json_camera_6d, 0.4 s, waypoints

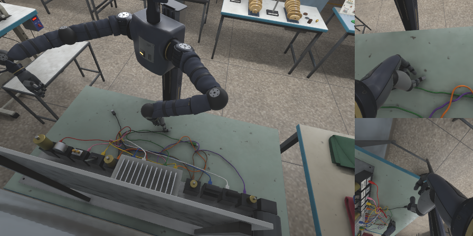R -717 -127 905, 83 56 8, -36 41 84, 10, tips 18 29 107, 18 65 108, 6 43 74, -10 41 66, -22 40 59. L -73 54 979, 34 76 56, 19 53 -83, 5, tips 15 -32 124, 16 -61 126, 7 -43 74, -10 -40 66, -21 -39 60. Base. Camera 862, 5 -57 -82
{"right": {"position": [-0.717, -0.127, 0.905], "rotation": [-0.438, 0.724, -0.534, -0.356, 0.405, 0.842], "gripper": 0.010, "thumb": [0.018, 0.029, 0.107], "index": [0.018, 0.065, 0.108], "middle": [0.006, 0.043, 0.074], "ring": [-0.010, 0.041, 0.066], "little": [-0.022, 0.040, 0.059]}, "left": {"position": [-0.073, 0.054, 0.979], "rotation": [0.922, -0.385, -0.038, 0.186, 0.526, -0.830], "gripper": 0.005, "thumb": [0.015, -0.032, 0.124], "index": [0.016, -0.061, 0.126], "middle": [0.007, -0.043, 0.074], "ring": [-0.010, -0.040, 0.066], "little": [-0.021, -0.039, 0.060]}, "base": [0.000, 0.000, 0.000]}

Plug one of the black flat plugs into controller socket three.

{"right": {"position": [-0.716, -0.127, 0.904], "rotation": [-0.438, 0.724, -0.534, -0.357, 0.405, 0.842], "gripper": 0.011, "thumb": [0.017, 0.028, 0.106], "index": [0.018, 0.066, 0.108], "middle": [0.006, 0.044, 0.074], "ring": [-0.010, 0.041, 0.066], "little": [-0.022, 0.040, 0.059]}, "left": {"position": [-0.072, 0.057, 0.978], "rotation": [0.922, -0.385, -0.039, 0.185, 0.528, -0.829], "gripper": 0.004, "thumb": [0.015, -0.034, 0.125], "index": [0.015, -0.062, 0.126], "middle": [0.006, -0.043, 0.074], "ring": [-0.010, -0.041, 0.066], "little": [-0.021, -0.039, 0.060]}, "base": [0.000, 0.000, 0.000]}
